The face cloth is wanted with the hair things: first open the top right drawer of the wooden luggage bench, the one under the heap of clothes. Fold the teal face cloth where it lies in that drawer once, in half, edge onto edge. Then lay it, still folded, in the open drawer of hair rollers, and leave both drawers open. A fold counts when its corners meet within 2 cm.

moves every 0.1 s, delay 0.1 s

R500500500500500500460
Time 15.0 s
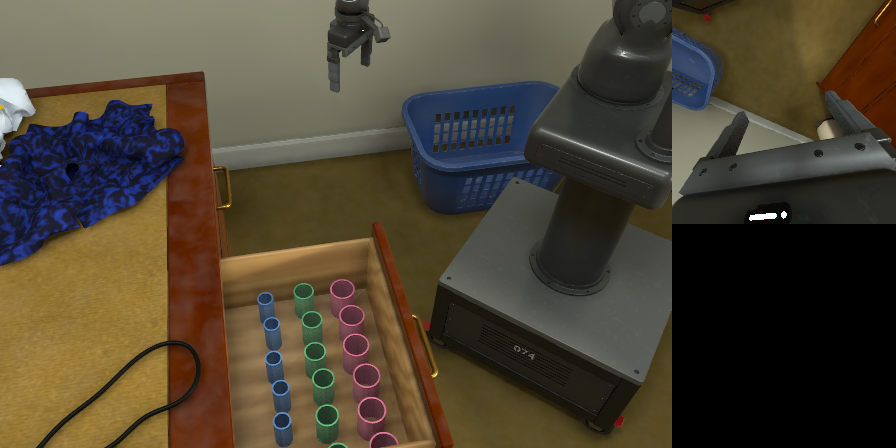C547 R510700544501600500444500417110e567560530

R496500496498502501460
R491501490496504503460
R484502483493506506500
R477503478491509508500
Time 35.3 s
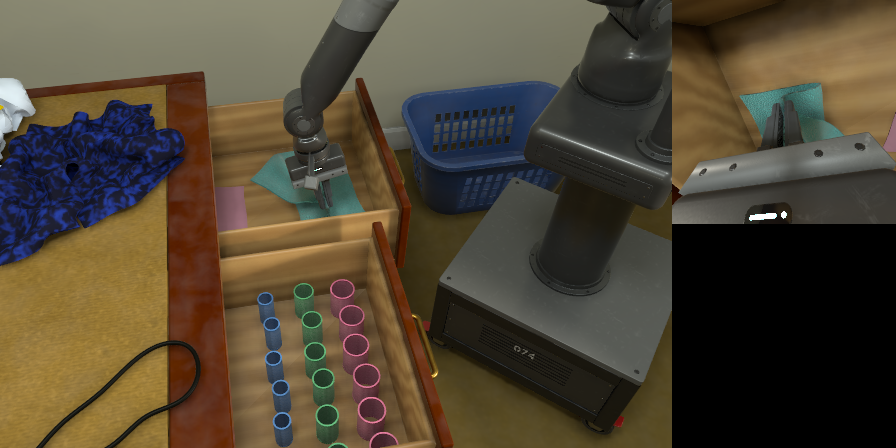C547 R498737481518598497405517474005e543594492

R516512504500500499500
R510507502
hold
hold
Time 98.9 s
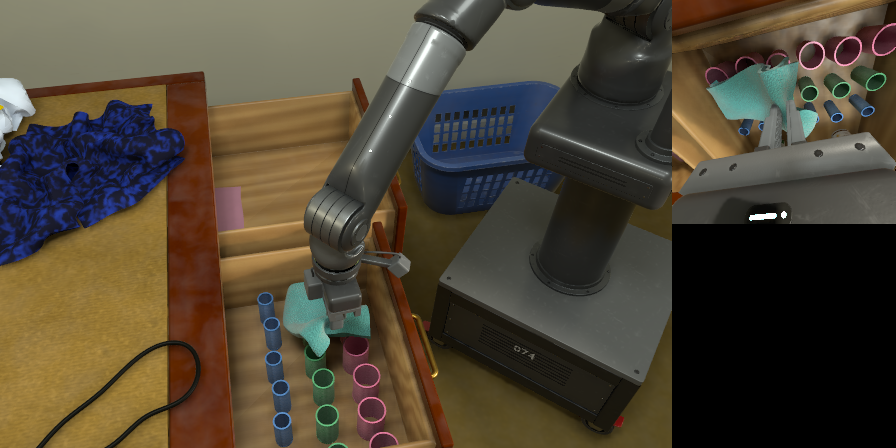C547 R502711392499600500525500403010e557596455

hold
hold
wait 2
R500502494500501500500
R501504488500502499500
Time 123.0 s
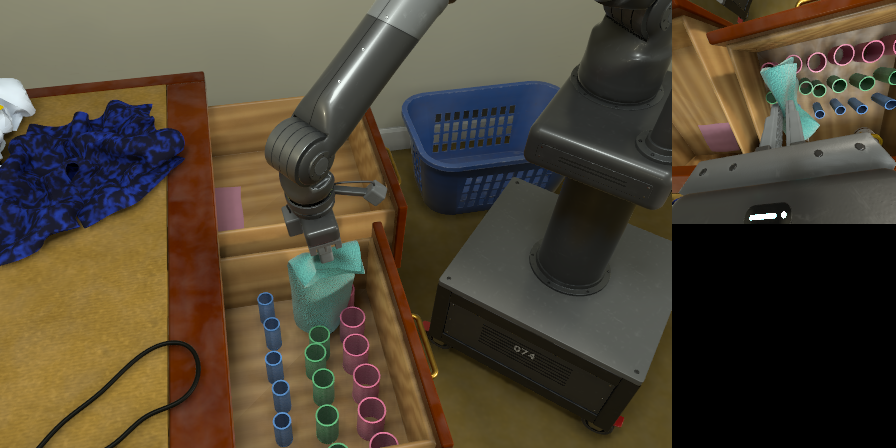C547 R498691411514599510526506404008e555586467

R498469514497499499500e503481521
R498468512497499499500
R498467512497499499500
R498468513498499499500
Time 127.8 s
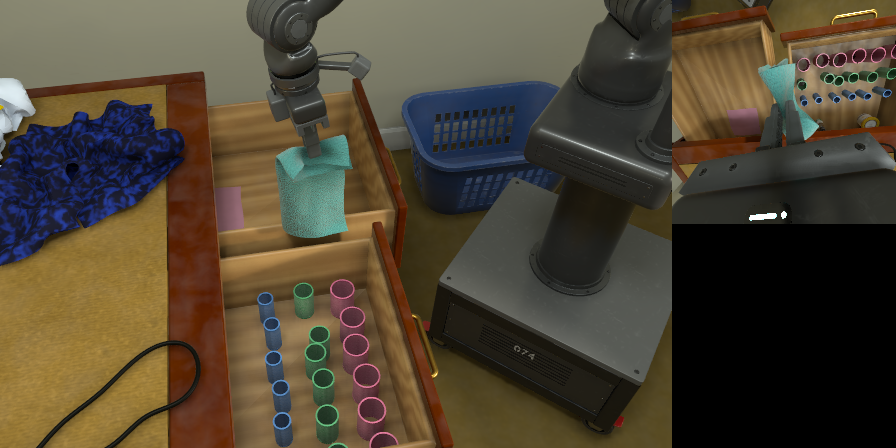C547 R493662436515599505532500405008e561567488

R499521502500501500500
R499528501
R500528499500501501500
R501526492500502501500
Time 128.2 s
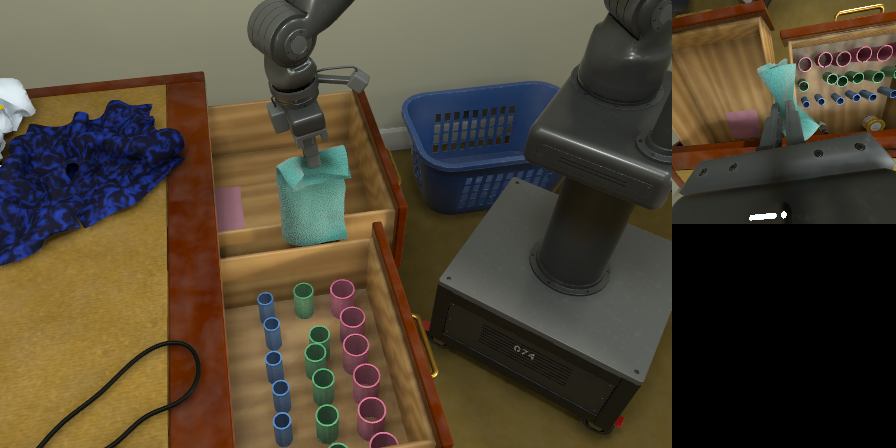C547 R493670437515599505531500405008e559569488

R503522484501502501500
R504517478502501501500
R504513475503501501500
R505513474503502501500
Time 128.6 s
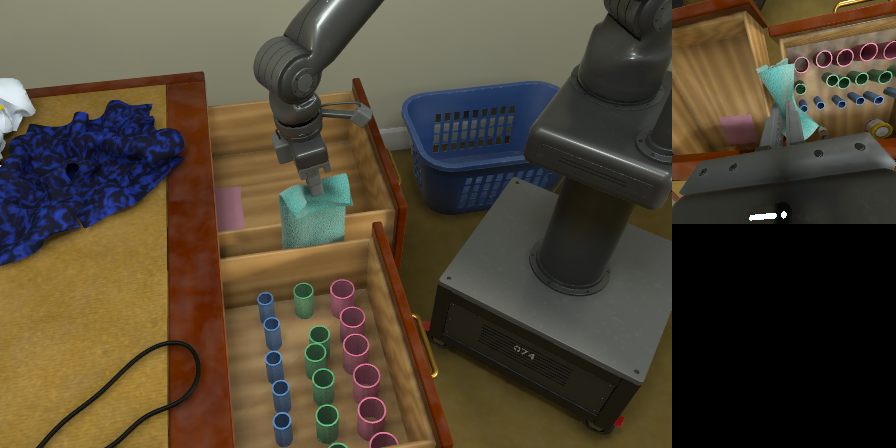C547 R494679431514599507529502404008e556574483

R504514475503502501500
R504516477502501501500
R504518477502501501500
R504519478503502501500
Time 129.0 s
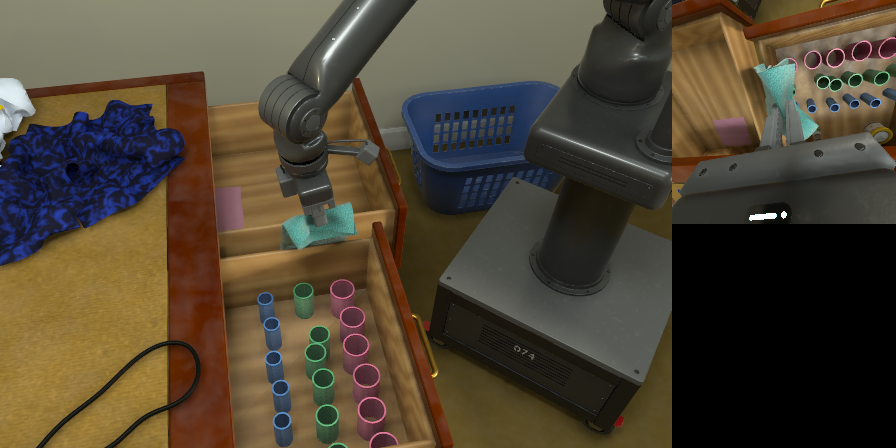C547 R496686421513599511527507404008e555581473

R504520479503502501500
R503521480502502501500
R504522481502501501500
R504523482502501501500
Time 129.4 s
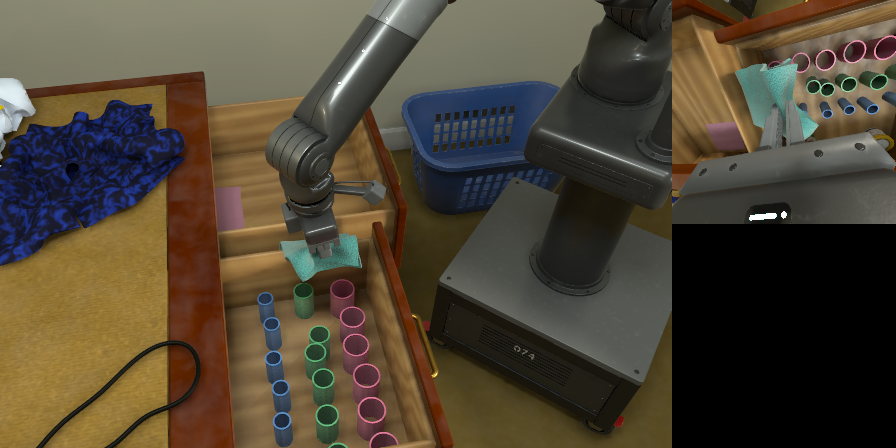C547 R498694412512598514524511404008e555589465

R504523483502502501500
R503524484
R503525485
R504526485500501500500
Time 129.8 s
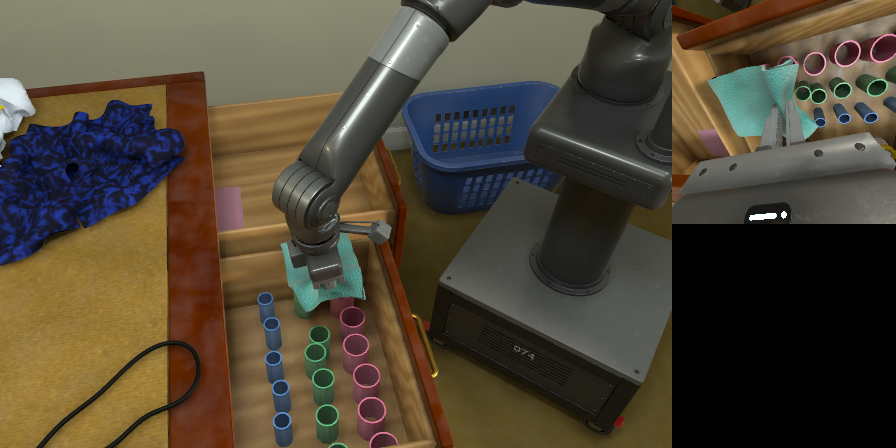C547 R500705404512598517523514404008e554598458

R504525485
R504522486
R503518487
R503514488500501501500
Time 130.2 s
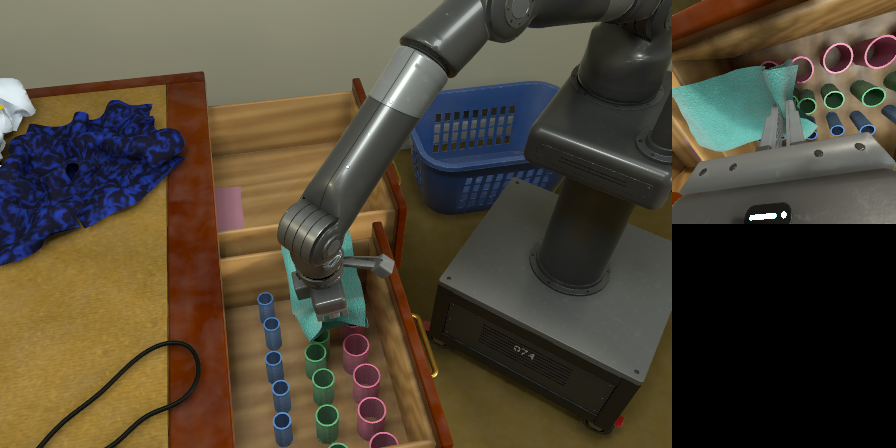C547 R501715398512598517522514403008e554608452

R504512488
R504511487
R503510489
R502506493
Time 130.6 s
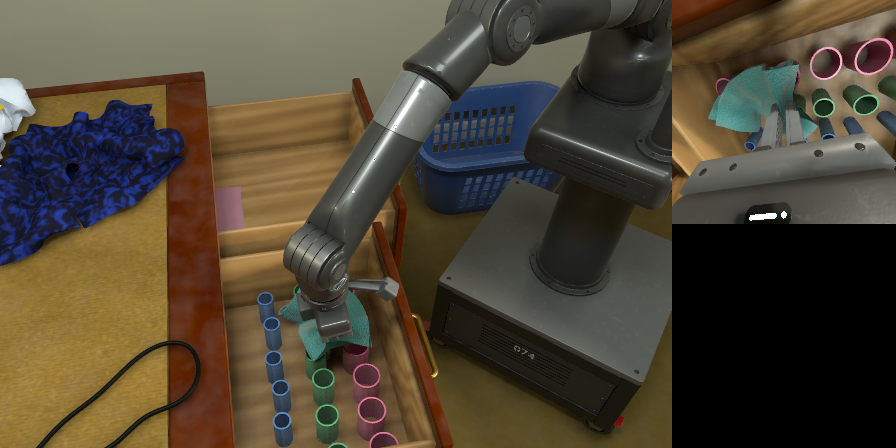C547 R503721393512598517521514403008e555614448

hold
hold
hold
R500500500
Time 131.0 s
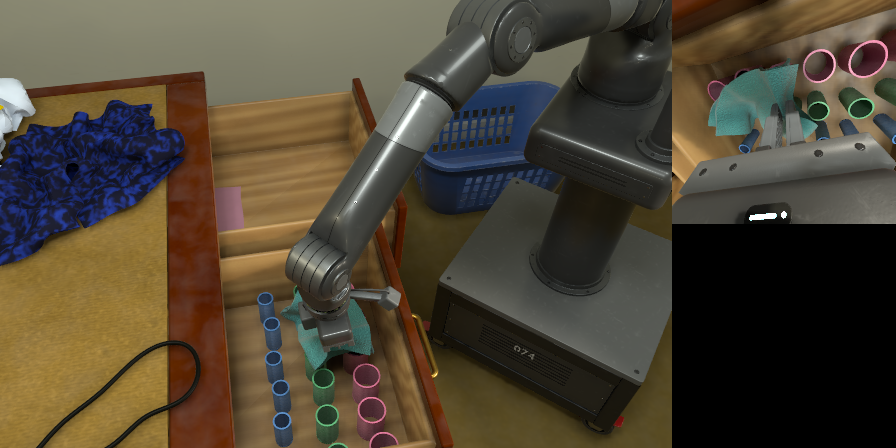C547 R503722391512598517521514403008e555617447

hold
hold
R499493508500500499500
R497485516499500499500
R495480522498499499500
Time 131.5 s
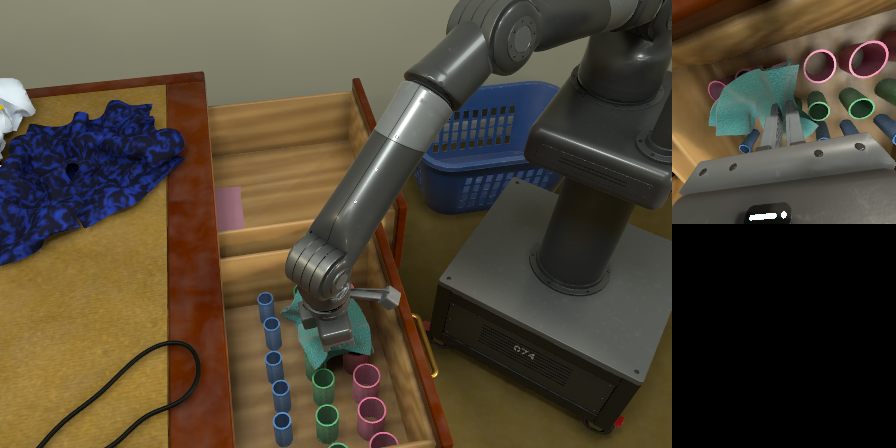C547 R503722392512598517522514403008e555615448

R496479524498499499500
R495477524498499499500
R495476523498499499500
R495475522498499499500
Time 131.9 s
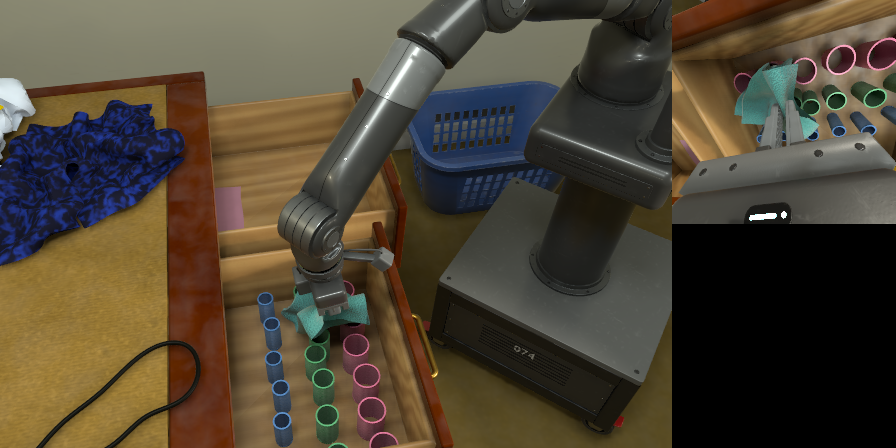C547 R501713402513598513523510403008e553603456

R495474520498499499500
R495472517498499500500e499477521
R497470514498499500500
R498469511498499499500
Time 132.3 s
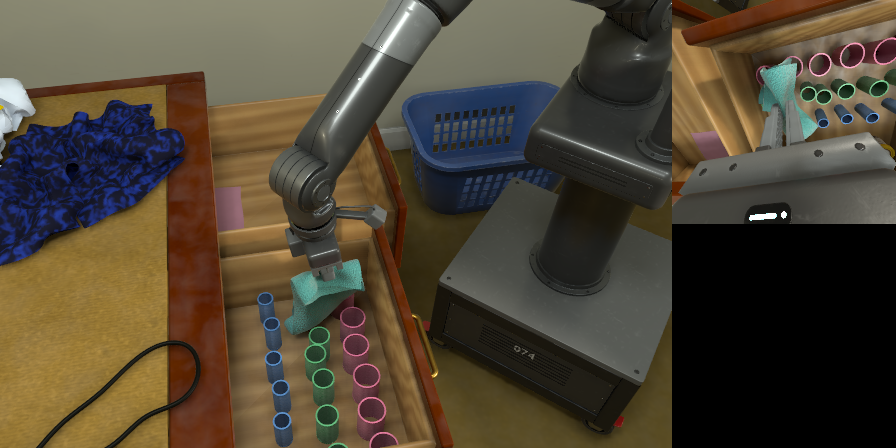C547 R499702410514599511525507403008e553593465

R498468509498499499500
R498468508498499499500
R499467507498498499500
R500467506498498499500
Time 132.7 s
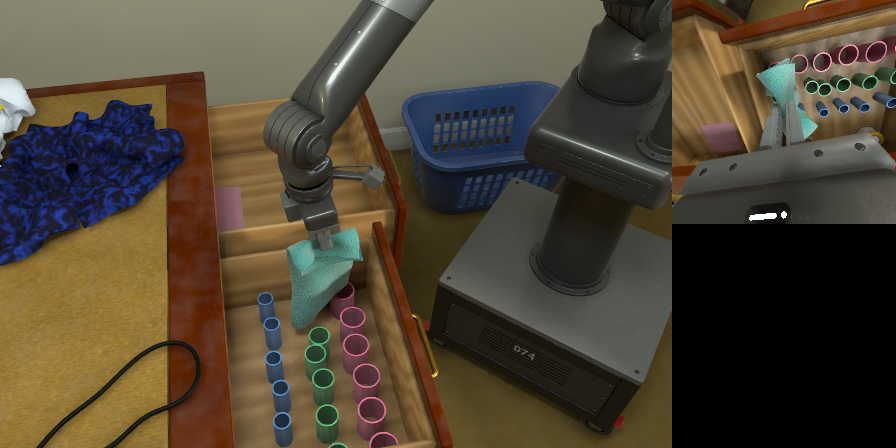C547 R498688414514599508527504404008e554584471

R500467507498498499500
R500468509
R500468510499498499500
R499469513499498500500
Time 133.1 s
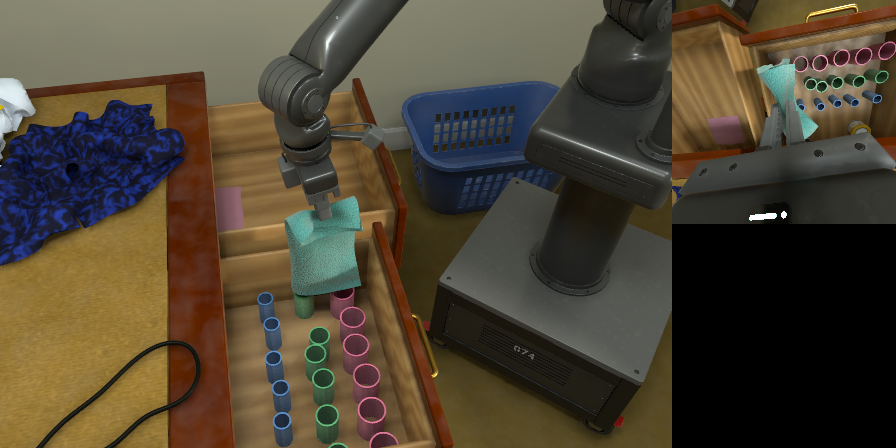C547 R498676417515599506529501404008e557576476

R499471516499498500500
R499476521500498500500
R497483526500498500500
R496491530500498499500
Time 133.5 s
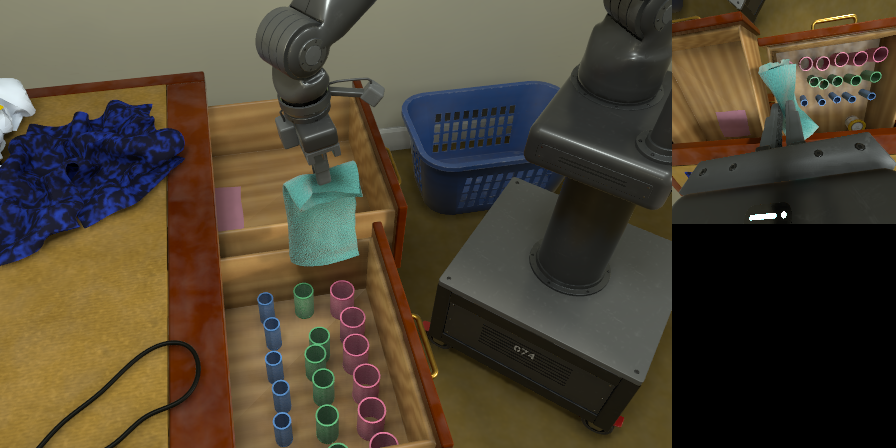C547 R497663423515599505532500405008e561569482

R496497532
R496500529500499500500
R497501523500499500500
R499501513
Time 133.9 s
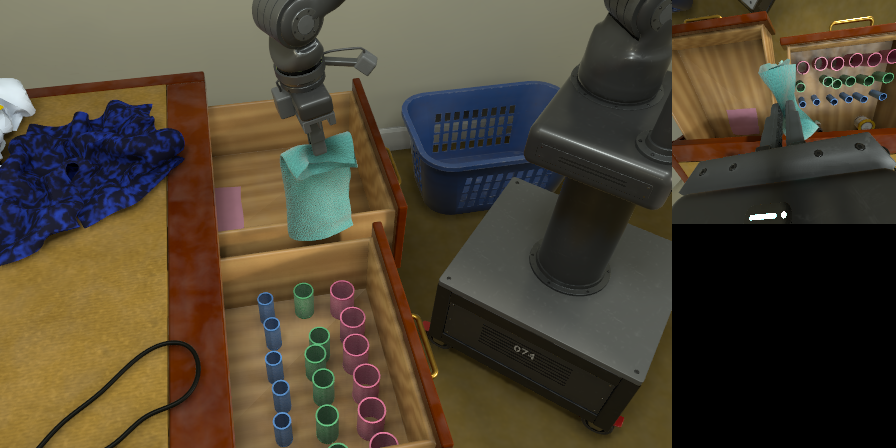C547 R495660437515599506534500406008e562565489

R500500504500499500500
hold
hold
hold
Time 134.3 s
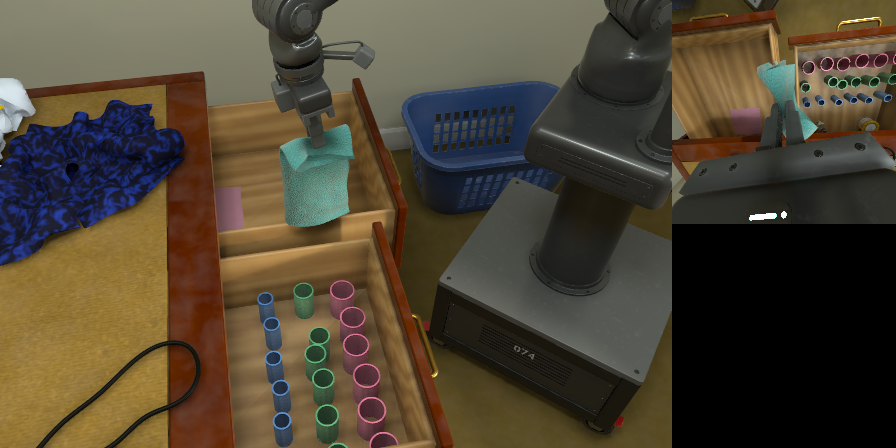C547 R495661440515599506535500406008e562564491

hold
hold
hold
hold
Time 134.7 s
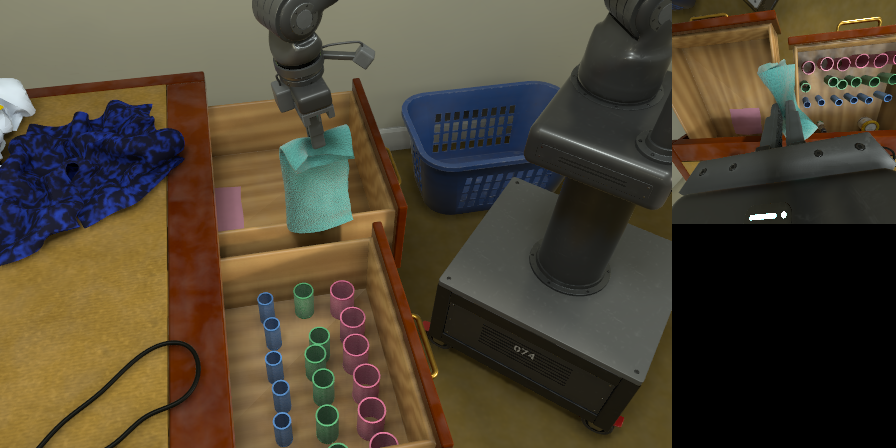C547 R495661440515599506535500406008e562564491

hold
hold
hold
hold
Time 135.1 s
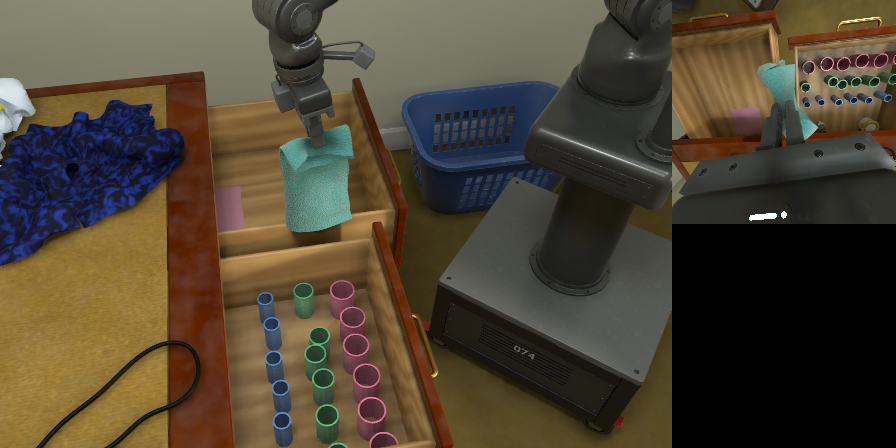C547 R495661440515599506535500406008e562564491

hold
hold
hold
hold
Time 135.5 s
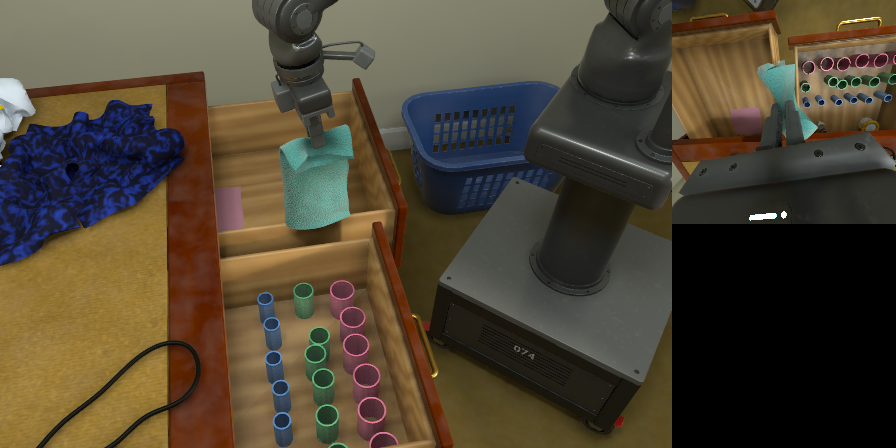C547 R495661440515599506535500406008e562564491

hold
hold
hold
hold
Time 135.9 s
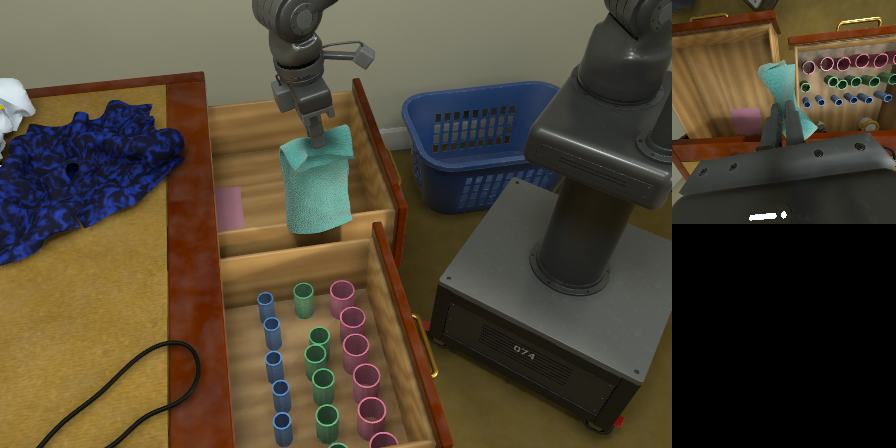C547 R495661440515599506535500406008e562564491

hold
hold
hold
hold
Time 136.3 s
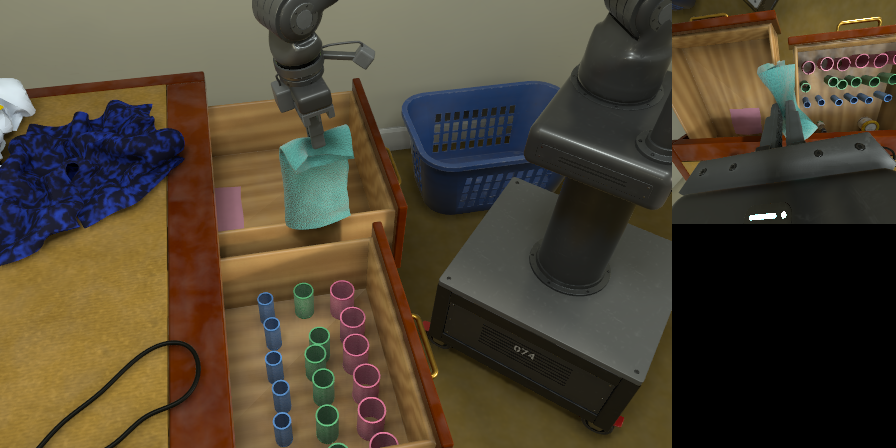C547 R495661440515599506535500406008e562564491

hold
hold
hold
hold
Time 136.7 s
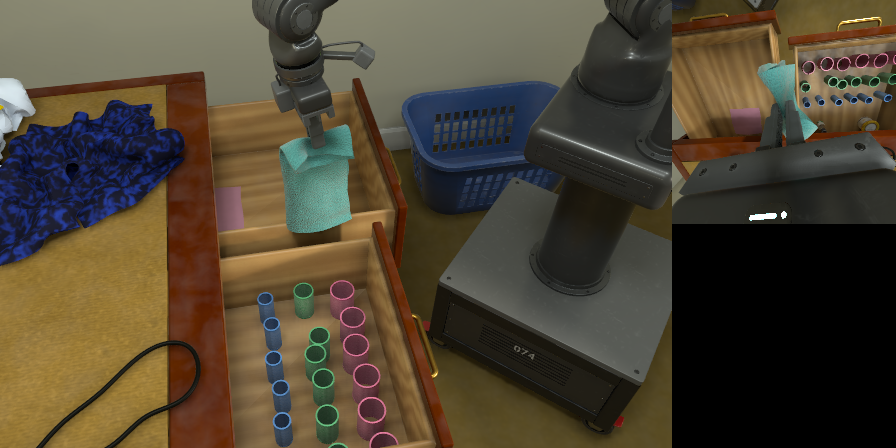C547 R495661440515599506535500406008e562564491

hold
hold
R501498495500495500500
R502496490500490500500
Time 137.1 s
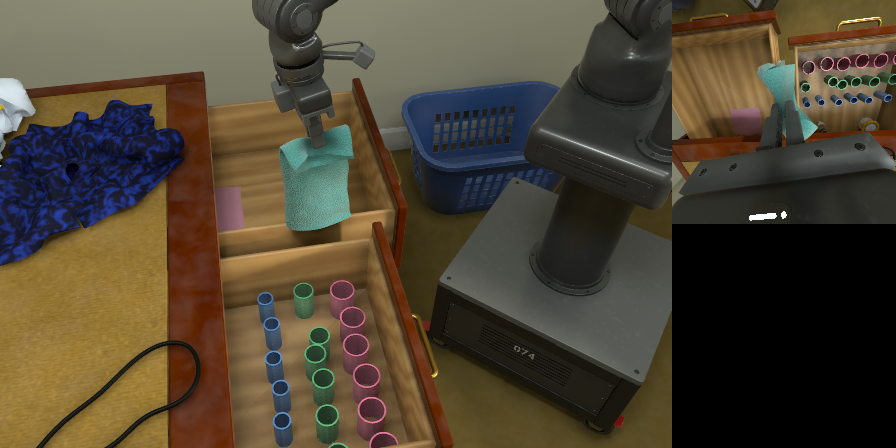C547 R495661440515599506535500406008e562564491

R503495484500485500500
R504494482501482501500
R504494480501481501500
R504494480501481501500
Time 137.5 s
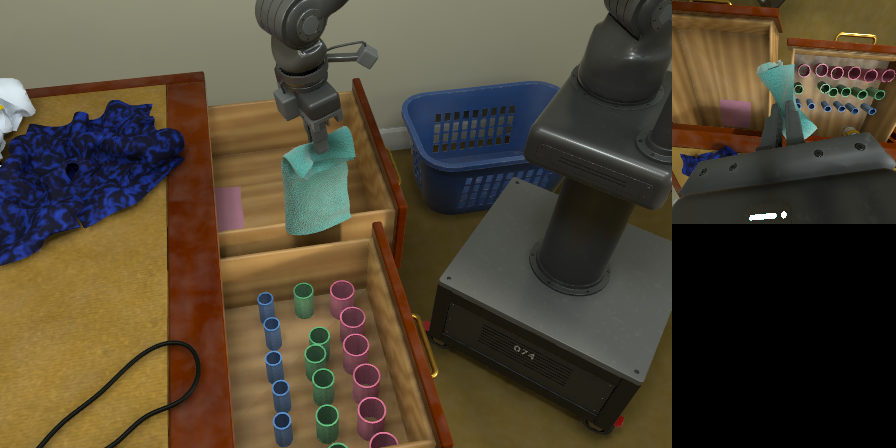C547 R496659434513599509553501415008e563565488

R505494479501481501500
R506494477501481501500
R505496475501482501500
R505497476501482501500
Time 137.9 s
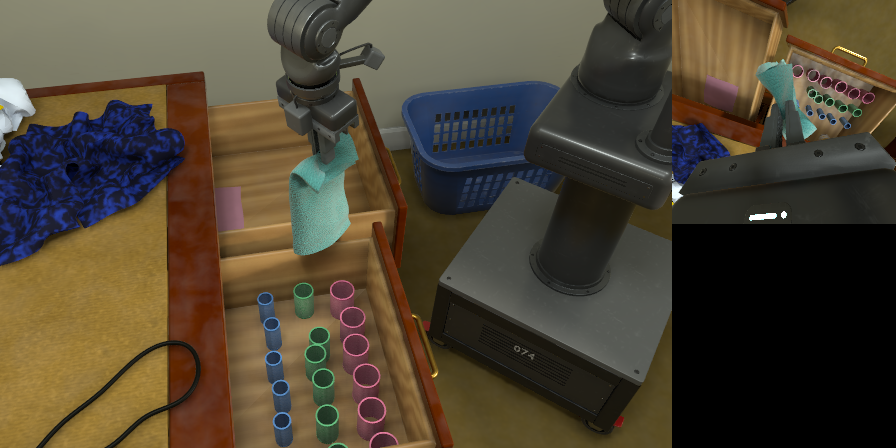C547 R498656425508599513574503433008e563566483

R505496478500482501500
R504497481500481501500
R503499482500481501500
R504499481500481501500
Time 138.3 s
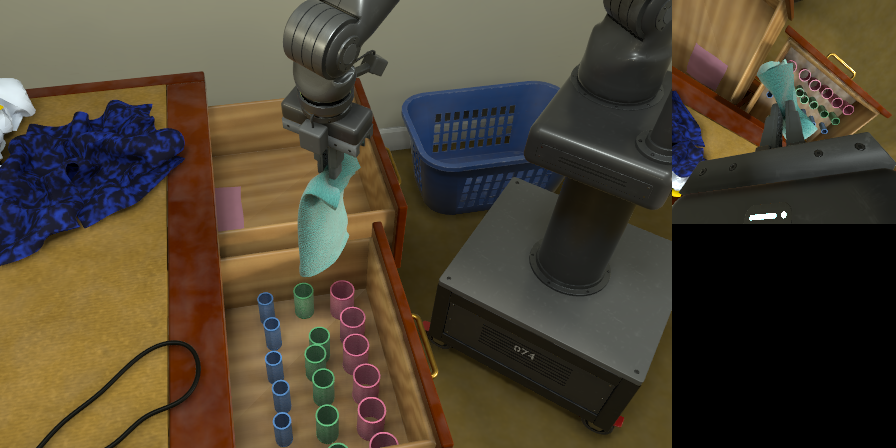C547 R500655416503599516589504455008e564567478

R504499480500481502500
R504499478500481502500
R505499477500481502500
R505499477500481502500
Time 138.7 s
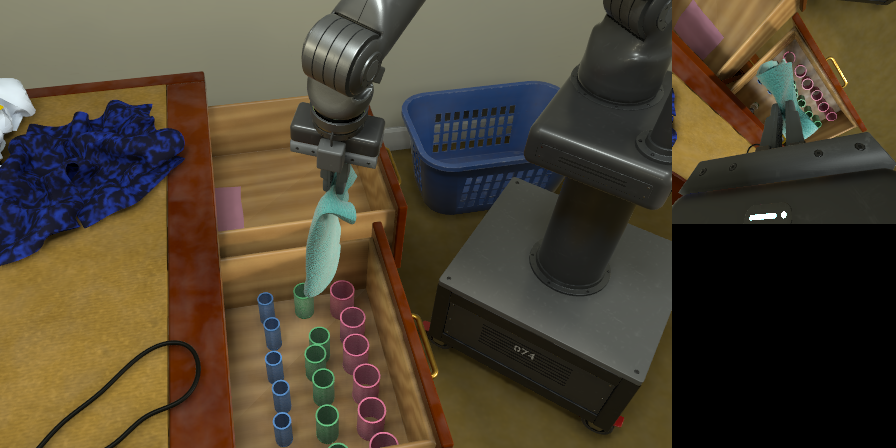C547 R502655407497599515598506481008e564569474

R505499477500481502500
R504499476500481501500
R505499476500481501500
R505500477500481502500
